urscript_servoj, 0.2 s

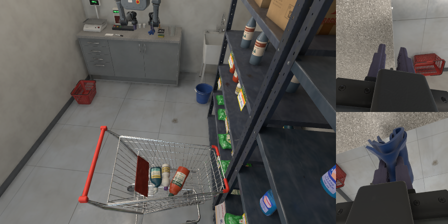R joints 2 -4 -18 92 -32 -96 50, 398 -61 1060, -1 0 -100, 0 -100 0, 17. L joints -6 -6 7 102 -45 -98 -60, 376 205 1060, -1 0 -100, -99 13 1, 24. Torso joints 761. Base. Camera -2433 -964 2093, 72 16 -68, 23 -97 1
servoj([0.0306, -0.0725, -0.3220, 1.6052, -0.5505, -1.6792, 0.8759]) # right
rq_move(210) # right
servoj([-0.1122, -0.1098, 0.1273, 1.7842, -0.7903, -1.7035, -1.0512]) # left
rq_move(190) # left
set_torso([0.761])
set_base([0.000, 0.000, 0.0000])

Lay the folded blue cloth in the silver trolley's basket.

servoj([0.0302, -0.0722, -0.3235, 1.6056, -0.5478, -1.6785, 0.8804]) # right
rq_move(231) # right
servoj([-0.1130, -0.1094, 0.1280, 1.7851, -0.7907, -1.7027, -1.0515]) # left
set_base([-0.053, -0.028, -0.0263])
